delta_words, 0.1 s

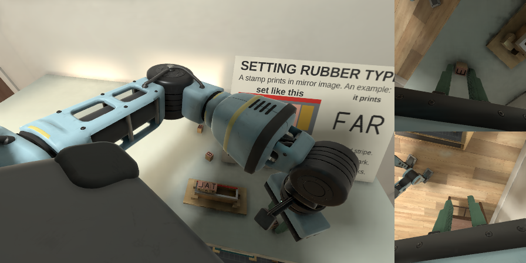R 425 324 -130, 0 100 0, 98 0 22, 29. L 181 433 135, -1 100 0, -26 0 96, 28. Base. Head 42 46. Camera 1257, 0 72 69, 100 0 0

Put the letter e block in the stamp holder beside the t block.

R close 1 L right 0 tipaway 0 close 28
